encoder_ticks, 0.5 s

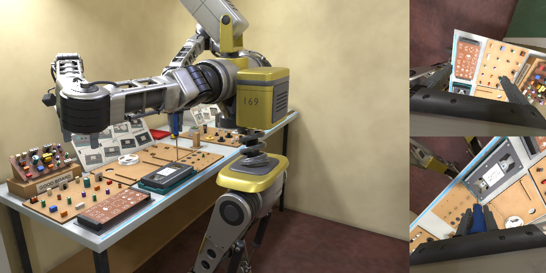R joints 117 15 -115 123 -75 63 -54, 296 -23 979, 0 0 -100, 47 88 0, 25. L joints 55 87 -41 122 96 -103 -55, 324 375 1042, 0 0 -100, 100 0 0, 110. Torso joints 436. Base. Camera -421 881 1304, 52 -80 -30, -84 -54 -2
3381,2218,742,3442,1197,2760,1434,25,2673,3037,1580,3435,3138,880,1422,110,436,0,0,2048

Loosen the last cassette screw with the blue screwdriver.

3476,2163,693,3508,1238,2657,2226,0,2673,3037,1580,3435,3138,880,1422,110,436,0,0,2048
